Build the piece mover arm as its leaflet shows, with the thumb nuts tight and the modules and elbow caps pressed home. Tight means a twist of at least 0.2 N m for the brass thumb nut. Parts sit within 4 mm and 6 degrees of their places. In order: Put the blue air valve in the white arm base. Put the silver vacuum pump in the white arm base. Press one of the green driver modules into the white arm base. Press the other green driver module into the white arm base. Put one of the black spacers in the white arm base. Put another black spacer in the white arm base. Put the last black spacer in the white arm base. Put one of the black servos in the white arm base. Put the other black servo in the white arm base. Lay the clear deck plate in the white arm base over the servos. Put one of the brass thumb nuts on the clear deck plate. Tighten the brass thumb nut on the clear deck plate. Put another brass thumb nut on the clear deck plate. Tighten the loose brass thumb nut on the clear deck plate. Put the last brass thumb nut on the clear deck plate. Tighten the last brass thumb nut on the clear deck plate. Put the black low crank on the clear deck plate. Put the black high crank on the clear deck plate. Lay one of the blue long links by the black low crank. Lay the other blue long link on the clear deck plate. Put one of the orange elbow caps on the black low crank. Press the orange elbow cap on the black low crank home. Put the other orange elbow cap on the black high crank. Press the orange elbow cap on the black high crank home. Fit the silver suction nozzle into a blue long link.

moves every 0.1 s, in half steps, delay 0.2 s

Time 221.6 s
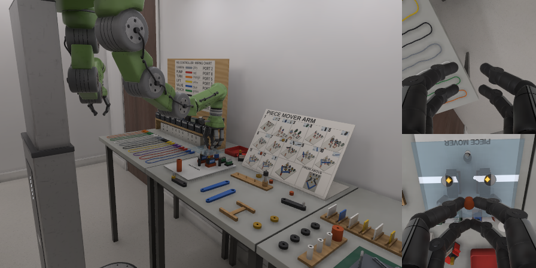C514 R517596563494600495439501579008t518489645i518513645m482507646r482497646e476538503 L361570629500600500402500479030t518523647i518477647m482477646r482523647e378535558

hold
hold
hold
R501498496
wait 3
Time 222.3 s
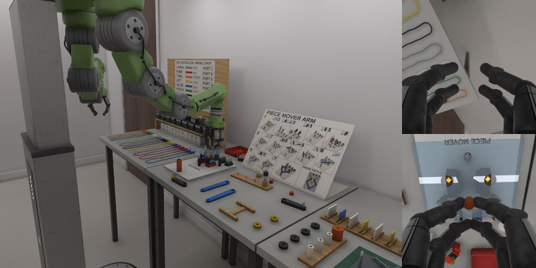C514 R517596563495600495439500579008t518489645i518513645m482507646r482497646e476538502 L361570629500600500402500479030t518523647i518477647m482477646r482523647e378535558

R500504497501500498500
R497510498502500497500
R497508498
hold
hold
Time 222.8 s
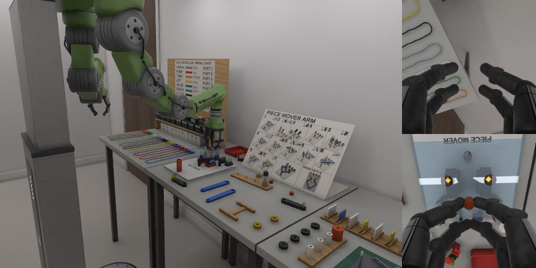C514 R517597563496600496439500579008t518489645i518513645m482507646r482497646e475539502 L361570629500600500402500479030t518523647i518477647m482477646r482523647e378535558

hold
R500502497
R500506497
R498508496
R500508497
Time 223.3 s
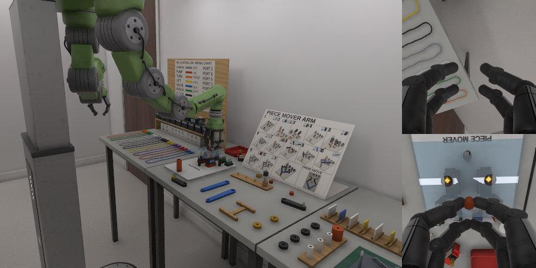C514 R517598563496600496439501580008t518489645i518513645m482507646r482497646e475539502 L361570629500600500402500479030t518523647i518477647m482477646r482523647e378535558

R500510497
R500514497
R500518497
R500516497
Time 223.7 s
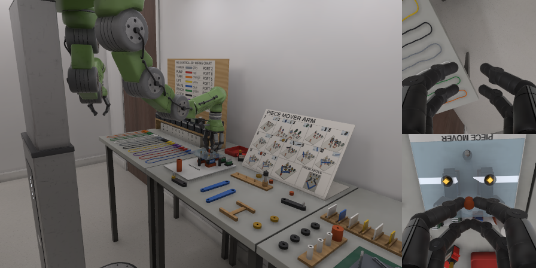C514 R517600563496600496439500579008t518489645i518513645m482507646r482497646e475540502 L361570629500600500402500479030t518523647i518477647m482477646r482523647e378535558

R500508497
hold
hold
R500496497
R500494497
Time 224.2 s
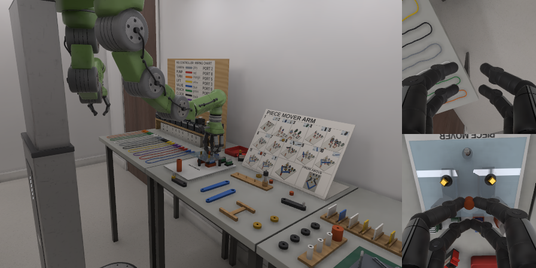C514 R517603563496600496439500579008t519489645i518513645m482507646r482497646e475540502 L361570629500600500402500479030t518523647i518477647m482477646r482523647e378535558

hold
hold
hold
hold
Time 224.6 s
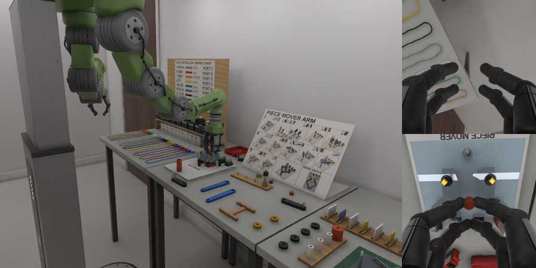C514 R517603563496600496439501580008t519489645i518513645m482507646r482497646e475540502 L361570629500600500402500479030t518523647i518477647m482477646r482523647e378535558

R498498496
R498500496
R501500496
hold
R501498498
hold
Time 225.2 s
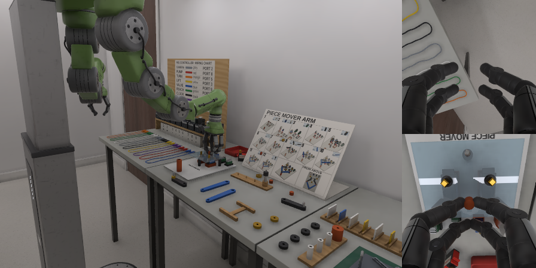C514 R517603562496600496439501579008t518489645i518513645m482507646r482497646e475540501 L361570629500600500402500479030t518523647i518477647m482477646r482523647e378535558

R498500499
R500502497
R500502497
hold
hold
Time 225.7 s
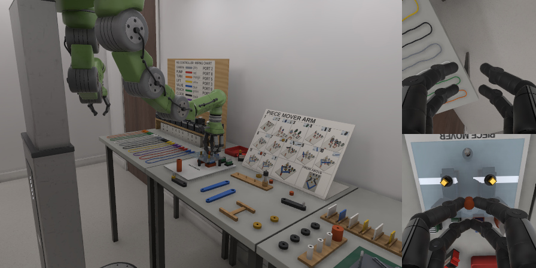C514 R517603563496600496439500579008t518489645i518513645m482507646r482497646e475540502 L361570629500600500402500479030t518523647i518477647m482477646r482523647e378535558

hold
Rt500517491i500474486m500474484r500526483
Rt500506498i500490497m500490496r500510496
Rt500499500i500501500m500501500r500499500
Rt500499500m500501500r500499500
Rt500499500i500502500m500501500r500499500
Rt500498500i500502500m500502500r500499500
Rt500494500i500506500m500507500r500494499
Rt500491501i500508501m500509500r500487500
Rt500490501i500509501m500508500r500487500
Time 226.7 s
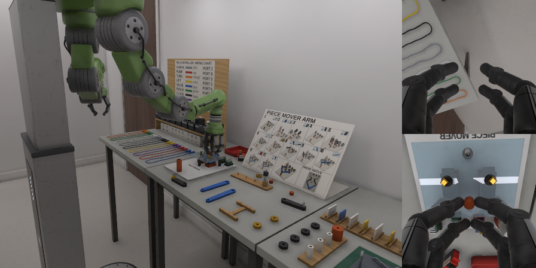C514 R517603563496600496439500580013t518486646i518515646m482510646r482494647e475540502 L361570629500600500402500479030t518523647i518477647m482477646r482523647e378535558

Rt500492500i500508501m500505500
Rt500494500i500507501m500503500
Rt500499500i500502501
Rt500503501i500498501
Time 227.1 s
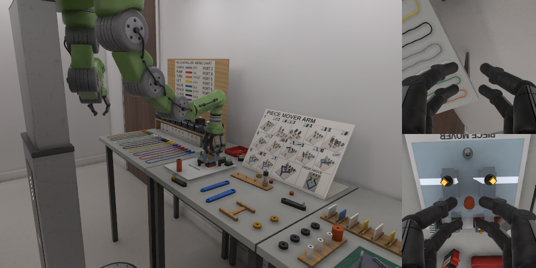C514 R517603563496600496439501580031t518476646i518522646m482518646r482482646e475540502 L361570629500600500402500479030t518523647i518477647m482477646r482523647e378535558

Ri500497501
Rt500504500
R498500496t500505498i500494498m500493498r500507498
R499484494t500512496i500483494m500482494r500518494
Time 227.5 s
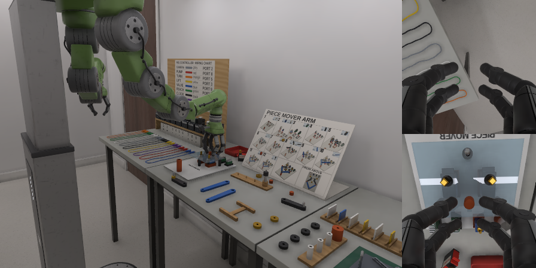C514 R517603563496600496439500579028t518477647i518522646m482519646r482481647e475540502 L360570629500600500402500479030t518523647i518477647m482477646r482523647e378535558

R501464488t500501500i500500501m500502500r500498500
R510446464501498498500i500504502m500507502r500493502
R512448431500496500500
R519468399500492500500
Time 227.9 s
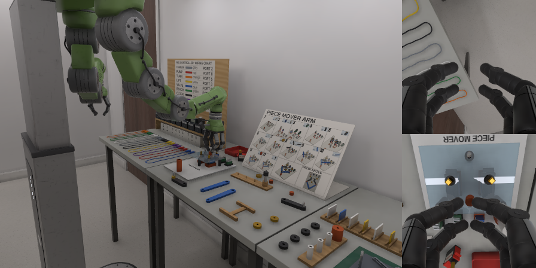C514 R517598561496600497439500579014t518484645i518514645m482512644r482488644e475540501 L361570629500600500402500479030t518523647i518477647m482477646r482523647e378535558

R524490380500490500500
R527504369500490500500
R527506369500492500500
R527506369498492499500
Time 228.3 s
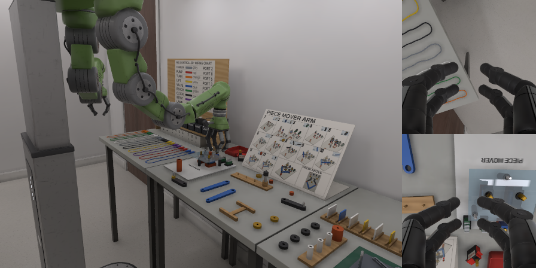C514 R522593541497600498435500576023t518480646i518519646m482520647r482480647e472545489 L360570628500600500402500479030t518523647i518477647m482477646r482523647e377535558

R527506369498490499500
R527506369498490499500
R528506368498490499500
R527506369498492499500
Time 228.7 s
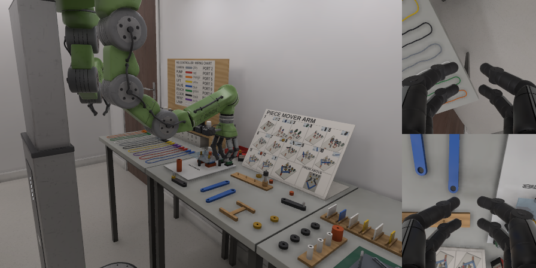C514 R527594515498600499430500572023t518480646i518520646m482520647r482480647e467549474 L361570629500600500402500479030t518523647i518477647m482477646r482523647e377535558

R527506369500492500500
R527506369500490500500
R527506369498490499500
R525506368498490499500
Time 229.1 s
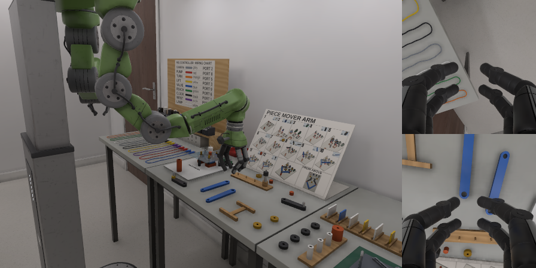C514 R533595488498600499426499567023t518480646i518520646m482520647r482480647e463550464 L361570628500600500402500479030t518523647i518477647m482477646r482523647e377535558

R526506367498492499500
R528504368498492499500
R527506369498490499500
R526506371500490497500
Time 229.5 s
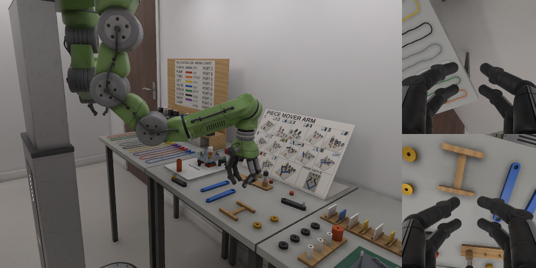C514 R538597462499600500422499563023t518480646i518520646m482520647r482480647e463550458 L361570629500600500402500479030t518523647i518477647m482477646r482523647e377535558

R524510377500492497500
R520524402498494499500
R513542430498494499500
R505550464
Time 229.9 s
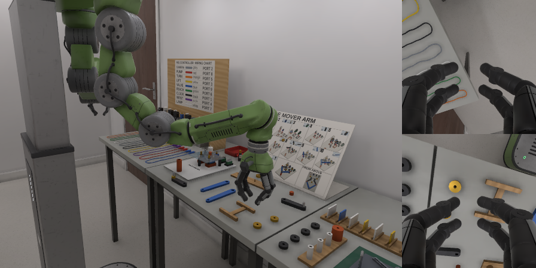C514 R544598437500600501418499558023t518480646i518520646m482520647r482480647e469549452 L361570628500600500402500479030t518523647i518477647m482477646r482523647e378535558

R501546486
R501528496
hold
hold
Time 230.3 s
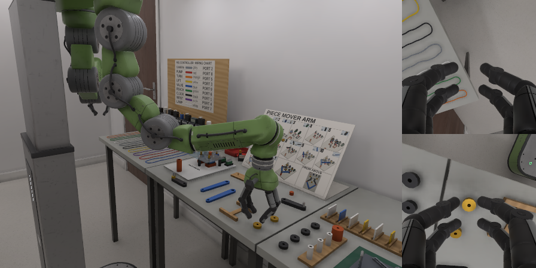C514 R545608430500600500417499556023t518480646i518520647m482520647r482480647e471550449 L361570628500600500402500479030t518523647i518477647m482477646r482523647e378535558

hold
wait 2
R497500500
hold
hold
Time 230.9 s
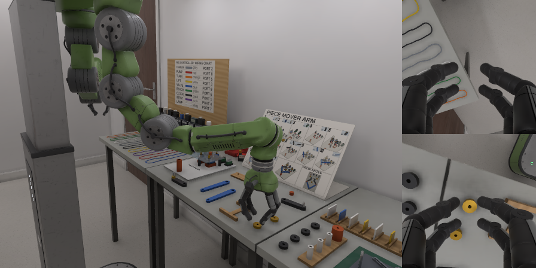C514 R545608430500600500417500556023t518480646i518520647m482520647r482480647e471551449 L361570628500600500402500479030t518523647i518477647m482477646r482523647e378535558

hold
R497512500
R499524502
R499532502
R500530500500500500500
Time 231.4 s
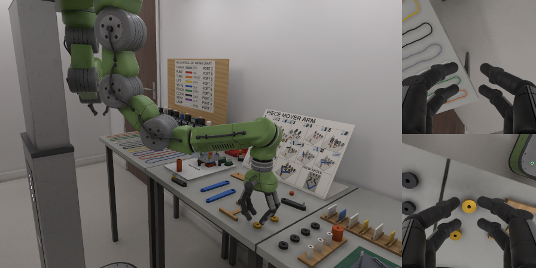C514 R545609430500600500417500556023t518480646i518520647m482520647r482480647e470551449 L361570628500600500402500479030t518523647i518477647m482477646r482523647e378535558

hold
R497506500
hold
Rt500502500i500497500m500497500r500503500
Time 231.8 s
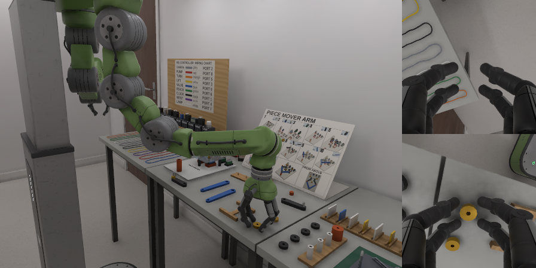C514 R545615431500600500417500556023t518480646i518520647m482520647r482480647e471552450 L361570628500600500402500479030t518523647i518477647m482477646r482523647e378535558

Rt500504500i500495500m500495500r500505500
Rr500505500
Rt500504500i500495500m500495500r500505500
Rt500504500i500495500m500495500r500505500
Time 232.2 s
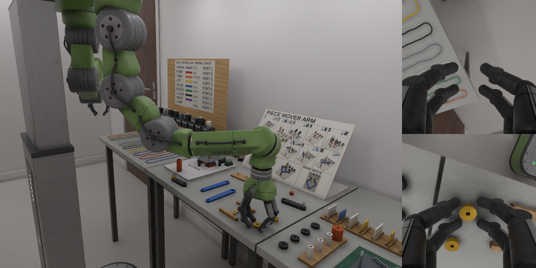C514 R545615431500600500417500556019t518482646i518518647m482518647r482482647e470552450 L361570628500600500402500479030t518523647i518477647m482477646r482523647e378535558

Rt500504500i500495500m500495500r500505500
Rt500504500i500495500m500495500r500505500
Rt500504501i500495500m500495500r500505500
Rt500504501i500495500m500495500r500505500
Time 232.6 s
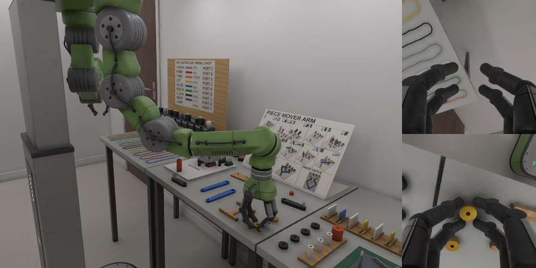C514 R545615431500600500417500556009t518487646i518512647m482512647r482488647e470552450 L361570628500600500402500479030t518523647i518477647m482477646r482523647e378535558

Rt500504500i500495500m500495500r500506500
Rt500504500i500498500m500498500r500502500
Rt500505498i500494497m500494497r500507497
Rt500508496i500488494m500488494r500512494
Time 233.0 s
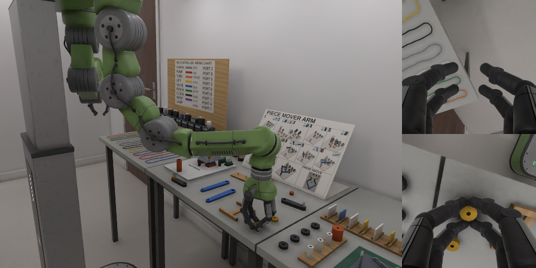C514 R545615431500600500417500556000t519492647i518507647m482507647r482493647e470552450 L361570628500600500402500479030t518523647i518477647m482477646r482523647e378535558

Rt500510495i500485493m500485493r500516493
Rr500515493
hold
hold
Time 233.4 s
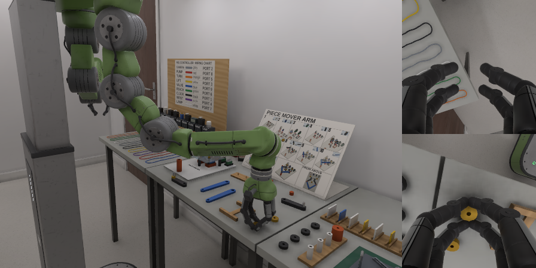C514 R545615431500600500417500556000t519494646i518505646m482506646r482494647e470552450 L361570628500600500402500479030t518523647i518477647m482477646r482523647e378535558

R500480500
R498460506500496500500
R489442527500478500500
R476438555500460500500
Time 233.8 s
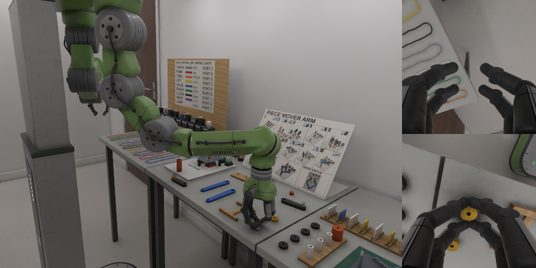C514 R545614431500600500417500556000t519494646i518505646m482506646r482495647e470552450 L361570628500600500402500479030t518523647i518477647m482477646r482523647e378535558

R466450587500438500500
R459468607502422501500
R454480619502414501500
R455484622502412501500
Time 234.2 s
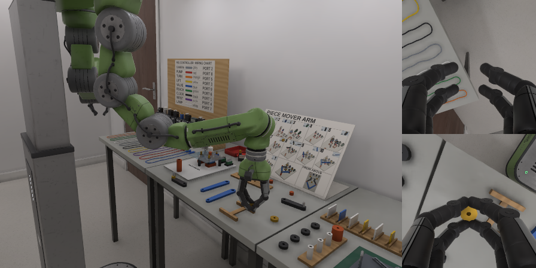C514 R541603441501600499406501533000t519494646i518505646m482506646r482495647e465550453 L361570628500600500402500479030t518523647i518477647m482477646r482523647e378535558

R455484622502412501500
R455482622502412501500
R454482619502412501500
R453484620502412501500
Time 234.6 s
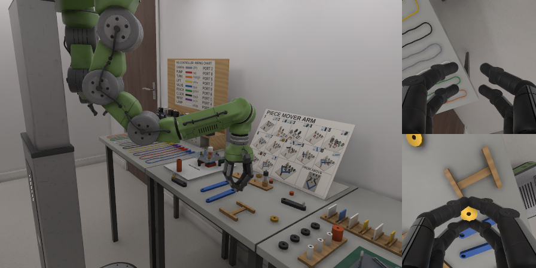C514 R532599466500600499404500473000t519494646i518505646m482506646r482495647e457549458 L361570629500600500402500479030t518523647i518477647m482477646r482523647e378535558

R453482620502412501500
R453482620503412502500
R456482620503412502500
R455484622502412501500
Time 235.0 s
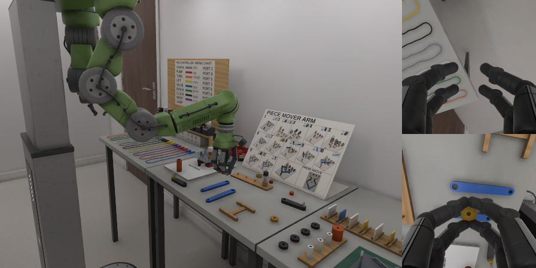C514 R523596491501600499437499422000t519494646i518505646m482506646r482495647e453547461 L361570629500600500402500479030t518523647i518477647m482477646r482523647e378535558

R455482622502412501500
R453482620503412502500
R454480619504412501500
R454480619503412500500
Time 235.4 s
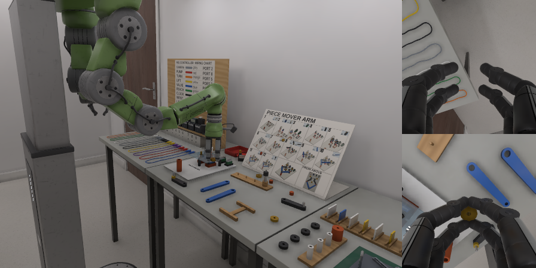C514 R514592516500600499495499400000t519494646i518505646m482506646r482495647e456544467 L361570629500600500402500479030t518523647i518477647m482477646r482523647e378535558

R458486611503418500500
R462496599502428501500
R471516571503448502500
R482534544504468501500
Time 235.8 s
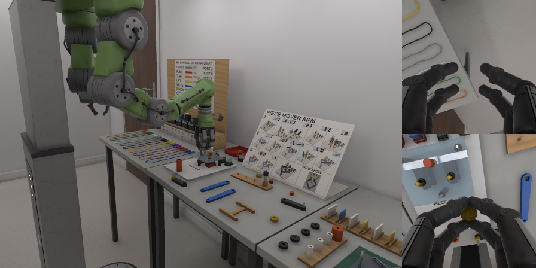C514 R505589540501600499552499415000t519494646i518505646m482506646r482495647e460539479 L361570629500600500402500479030t518523647i518477647m482477646r482523647e378535558

R491544518503484500500
R498540506
R498526499502498501500
hold
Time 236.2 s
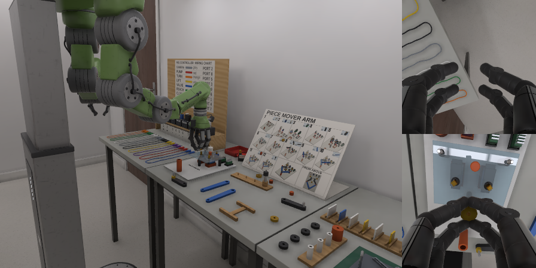C514 R501595551500600499573499432000t519494646i518505646m482506646r482495647e461540485 L361570629500600500402500479030t518523647i518477647m482477646r482523647e378535558

hold
hold
R500500497
R502504497
hold
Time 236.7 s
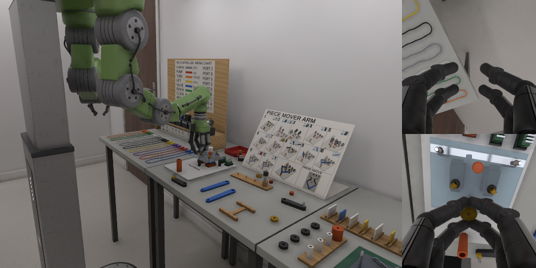C514 R501598551500600500574500432000t519494646i518505646m482506646r482495647e461541485 L361570629500600500402500479030t518523647i518477647m482477646r482523647e378535558

hold
hold
R500500497
R500504497
R500506497
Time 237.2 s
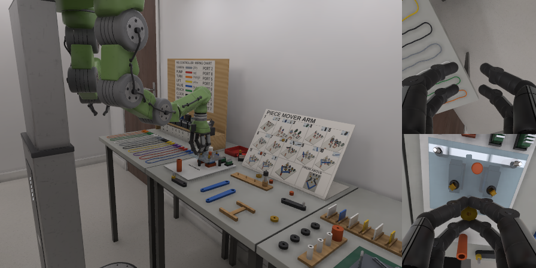C514 R501599551500600500574500432000t519494646i518505646m482506646r482495647e461541485 L361570629500600500402500479030t518523647i518477647m482477646r482523647e378535558

R500506497
R500510497
R500512497
R500510497t500507497i500491495m500490495r500510495
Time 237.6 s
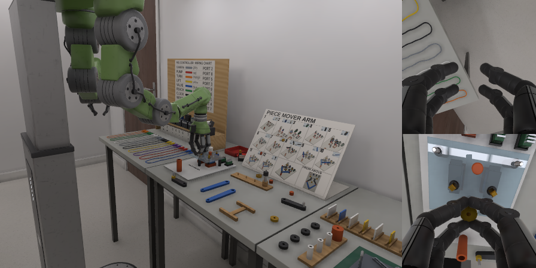C514 R501600551500600500574500432000t519494646i518505646m482506646r482495647e461541485 L360570629500600500402500479030t518523647i518477647m482477646r482523647e378535558

Ri500490495m500489495r500511495
Rt500506498i500492497m500491496r500509496
Rt499507497i500490496m500489495r500510495
R498496499501508498500t499510495i500486493m500485492r500514492
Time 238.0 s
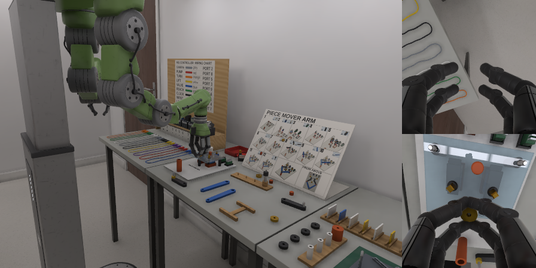C514 R501602550499600499574500432000t519496646i518503645m482504646r482497646e461542485 L361570629500600500402500479030t518523647i518477647m482477646r482523647e378535558

R501496498501546498500t499514492i500479488m500478488r500520488
R501496498501590498500t500515491i500477486m500476486r500522487
R500498497500614500500t500514493i500480489m500478488r500520489
R500498497502620501500t500516491i500478487m500476486r500522487
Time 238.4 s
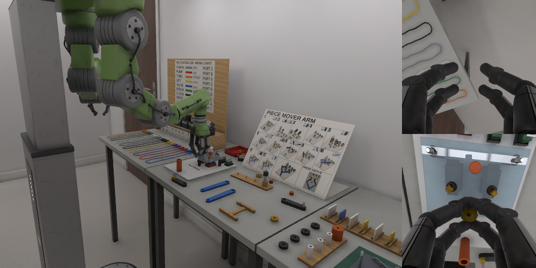C514 R501602550500600500565500424000t519496646i518502646m482504646r482497645e461543485 L361570629500600500402500479030t518523647i518477647m482477646r482523647e378535558

R500500497500620500500
R500500497500618500500
R498500499500618500500
R498498499500620500500
